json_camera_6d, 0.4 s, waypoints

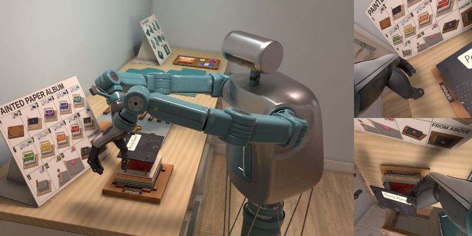R -147 52 1466, 61 44 -66, -12 87 48, 0, tips 15 41 124, 21 53 125, 4 54 125. L -185 139 1271, 12 93 36, 99 -12 -3, 50, tips 15 -14 124, 21 -79 125, 4 -79 125. Base. Camera 717, 9 -93 -35
{"right": {"position": [-0.147, 0.052, 1.466], "rotation": [-0.783, 0.210, -0.586, -0.122, 0.871, 0.476], "gripper": 0.000, "thumb": [0.015, 0.041, 0.124], "index": [0.021, 0.053, 0.125], "middle": [0.004, 0.054, 0.125]}, "left": {"position": [-0.185, 0.139, 1.271], "rotation": [-0.011, -0.356, 0.934, 0.993, -0.115, -0.032], "gripper": 0.050, "thumb": [0.015, -0.014, 0.124], "index": [0.021, -0.079, 0.125], "middle": [0.004, -0.079, 0.125]}, "base": [0.000, 0.000, 0.000]}

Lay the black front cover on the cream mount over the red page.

{"right": {"position": [-0.146, 0.066, 1.472], "rotation": [-0.784, 0.221, -0.580, -0.124, 0.859, 0.496], "gripper": 0.000, "thumb": [0.021, 0.077, 0.104], "index": [0.019, 0.028, 0.112], "middle": [0.005, 0.042, 0.119]}, "left": {"position": [-0.186, 0.140, 1.271], "rotation": [-0.011, -0.356, 0.934, 0.993, -0.115, -0.032], "gripper": 0.050, "thumb": [0.015, -0.014, 0.124], "index": [0.021, -0.079, 0.125], "middle": [0.004, -0.079, 0.125]}, "base": [0.000, 0.000, 0.000]}
